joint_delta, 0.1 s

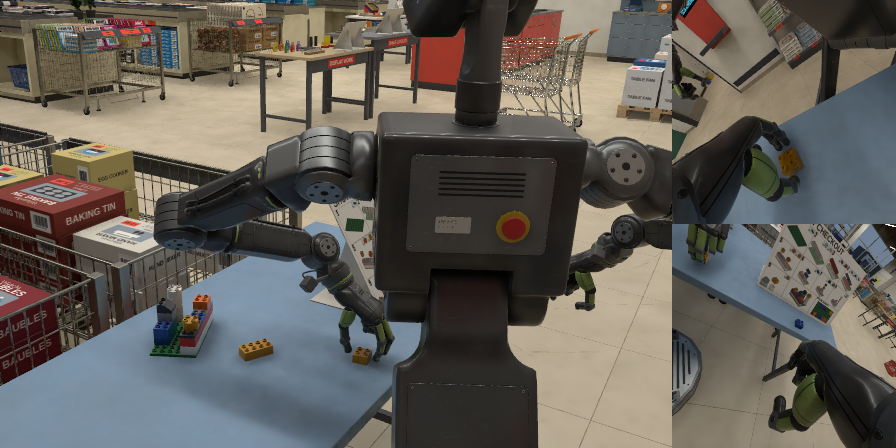R joints -28 75 -3 128 65 -39 -9, 311 -277 102, 0 0 -100, 71 71 0, 26, tips 16 18 106, 16 76 108, 6 43 74, -10 40 67, -21 39 60. L joints 38 58 -82 118 82 -49 -62, 238 143 24, 0 0 -100, 33 94 0, 47, tips 15 -16 124, 24 -78 125, 6 -77 125, -10 -40 66, -22 -39 60. Torso joints 468. Base. Camera -972 184 748, 94 2 -35, 2 -100 2

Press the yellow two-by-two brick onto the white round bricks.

R500500500500500500500501t501499500m500500500r500500500l499501499 L499500500498499501498501t500500500i500500500m500499500r500500499l500500500 B500500500
